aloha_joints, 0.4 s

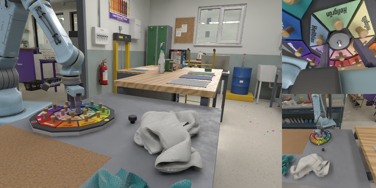R joints 22 24 4 122 -13 40 -66, 449 -136 47, 0 0 -100, 64 -77 0, 56. Torso joints 439. Base. Camera 734 -825 268, -2 97 -23, 100 3 3
[0.390, 0.415, 0.067, 2.132, -0.230, 0.691, -1.152, 0.77, 0.439, 0.000, 0.000, 0.000]

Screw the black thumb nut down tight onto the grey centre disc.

[0.394, 0.381, 0.071, 2.109, -0.244, 0.758, -1.176, 0.77, 0.439, 0.000, 0.000, 0.000]
